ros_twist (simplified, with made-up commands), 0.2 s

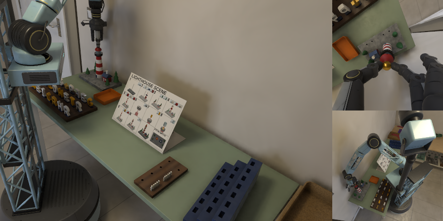R 364 601 279, 0 0 -100, -2 100 0, 19, tips 0 -24 175, 30 95 176, 0 18 177, -30 104 173. Base. Camera 331 -1312 951, 24 81 -54, 97 -24 8

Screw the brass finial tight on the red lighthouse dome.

twist: {linear: {x: 0.000, y: 0.000, z: 0.000}, angular: {x: 0.01, y: 0.00, z: 0.02}}
gripper: {position: 0.019}
thumb: {thumb_x: 0.000, thumb_y: -0.015, thumb_z: 0.005}
index: {index_x: 0.000, index_y: 0.000, index_z: 0.000}
middle: {middle_x: 0.000, middle_y: 0.023, middle_z: 0.008}
ring: {ring_x: 0.000, ring_y: -0.011, ring_z: 0.012}
cmd_vel: {linear: {x: 0.000, y: 0.000}, angular: {z: 0.00}}
